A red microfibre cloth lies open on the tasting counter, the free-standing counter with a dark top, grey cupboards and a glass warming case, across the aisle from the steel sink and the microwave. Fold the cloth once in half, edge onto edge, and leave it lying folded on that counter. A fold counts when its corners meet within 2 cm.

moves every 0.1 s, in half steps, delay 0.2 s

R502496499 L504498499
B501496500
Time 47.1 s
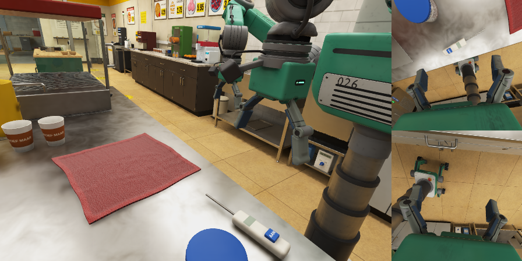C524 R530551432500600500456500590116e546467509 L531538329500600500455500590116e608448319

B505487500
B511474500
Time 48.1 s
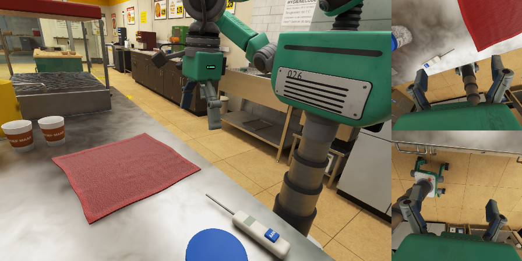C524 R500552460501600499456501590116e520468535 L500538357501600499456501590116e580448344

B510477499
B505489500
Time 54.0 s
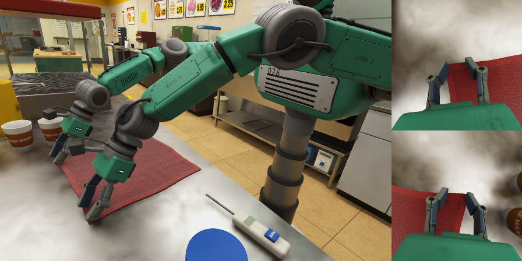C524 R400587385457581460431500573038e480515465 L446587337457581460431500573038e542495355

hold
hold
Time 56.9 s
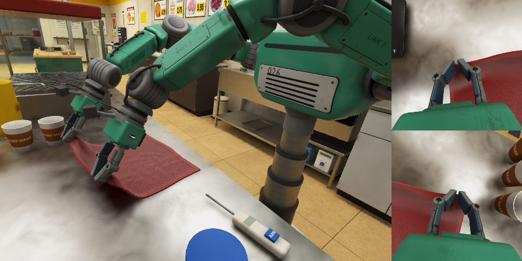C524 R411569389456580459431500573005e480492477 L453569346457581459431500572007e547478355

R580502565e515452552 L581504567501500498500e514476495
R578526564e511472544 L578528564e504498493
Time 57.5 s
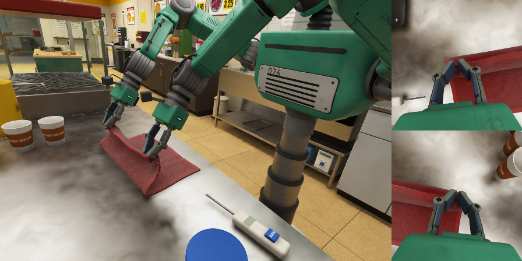C524 R434568409457580459431500573005e484475496 L476568367457581459431500573007e553466356

R550532538e492530539 L551534543e483534493
R538518527 L538518529e487524494
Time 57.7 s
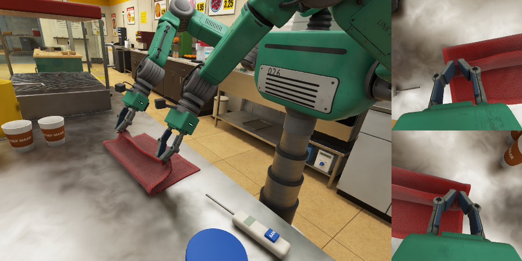C524 R440574415457581460431500573005e483478502 L483574373457581459431500572007e551469355

R526510517 L526508517e493516496
R514502508 L514502508e495512495
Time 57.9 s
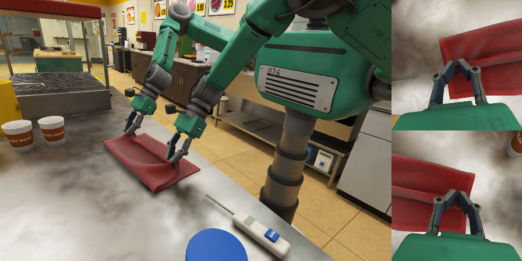C524 R445578419457580459431500573005e482481507 L488578378457581459431500572007e549473355

hold
hold
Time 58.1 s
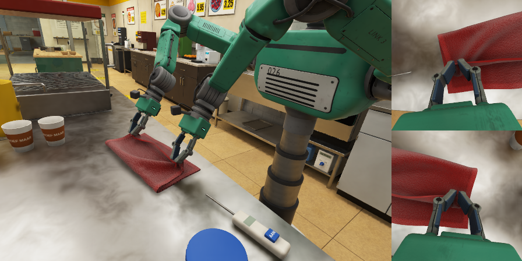C524 R448580422457581459431500573005e482483509 L491580380458581459431500572007e549474354

hold
hold
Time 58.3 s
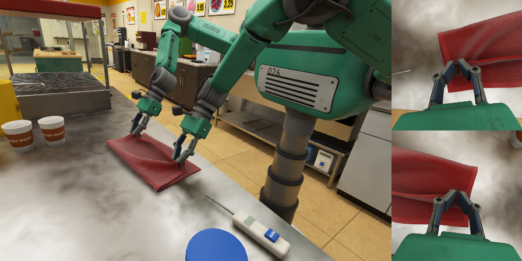C524 R449580422457581460431500573005e482483509 L492580380458581459431500572007e549474354

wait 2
R501498498 L500498500
hold
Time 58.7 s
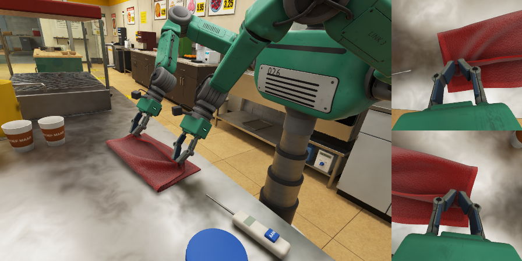C524 R449580422457581460431500573005e482483509 L492580380458581459431500572007e549474354

hold
hold
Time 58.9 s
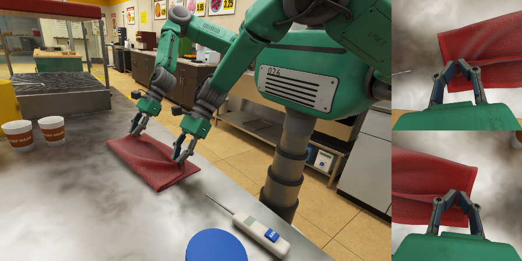C524 R448580422457581460431500573005e482483509 L491580380458581459431500572007e549474354

hold
R502496501500500500540 L504496499500500500539
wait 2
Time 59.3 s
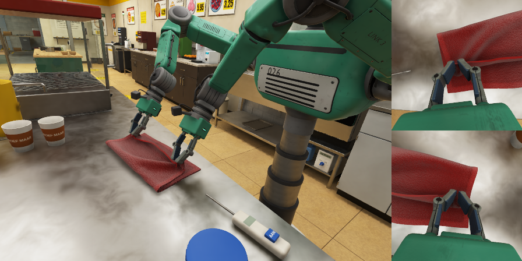C524 R448580422457581460431500573005e482483509 L491580380458581459431500572007e548475354

L502498499
hold
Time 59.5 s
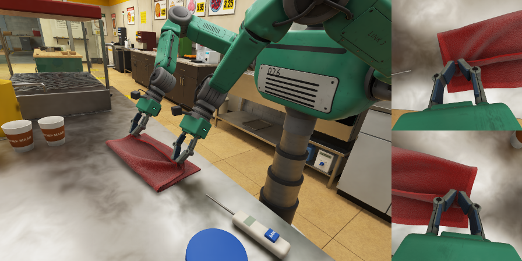C524 R448580422457581460431500573005e482483509 L491580380458581459431501572010e549474354

hold
R504500499 L504498501
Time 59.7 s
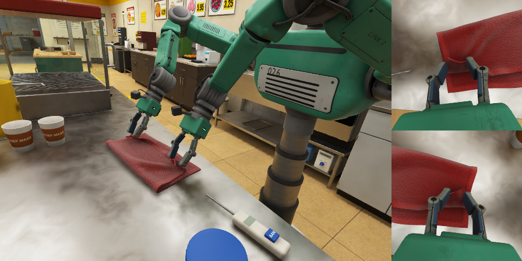C524 R448580422457581460431500573042e482483509 L491580380458581459431501572047e549474354

R508508502502500499500 L508508502502500501500
R514518508503500497500 L511518507505500497500
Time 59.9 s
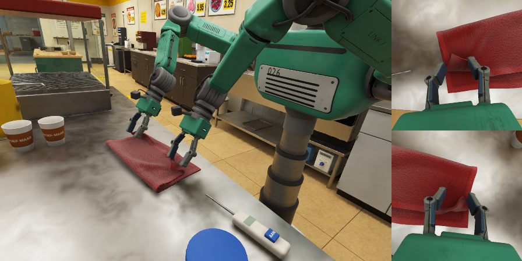C524 R448580422457581460431500573046e482483509 L491580380458581459431501572047e549475354

R525516521506500493500 L521518516506500493500
R539510533508500492500 L532508527506500493500
